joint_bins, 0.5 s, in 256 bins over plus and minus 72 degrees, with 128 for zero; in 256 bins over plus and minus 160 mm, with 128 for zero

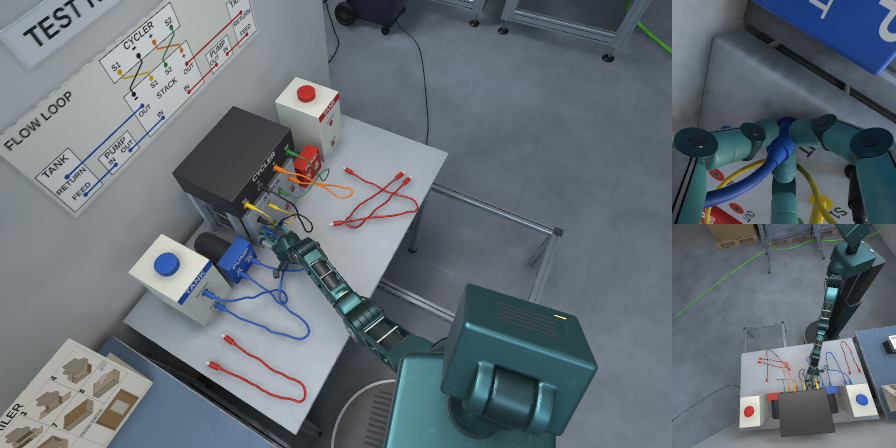R joints -53 38 55 6 -60 -9, 477 571 906, 46 84 -28, 15 23 96, 10, tips 0 -13 151, 12 7 150, -12 7 150. Torso joints 671. Base. Camera -64 111 2055, 47 19 -86, 27 -96 -6

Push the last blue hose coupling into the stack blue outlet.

129 129 124 129 130 127 33 128 128 128 128 128 128 128 128 128 128 128 128 128
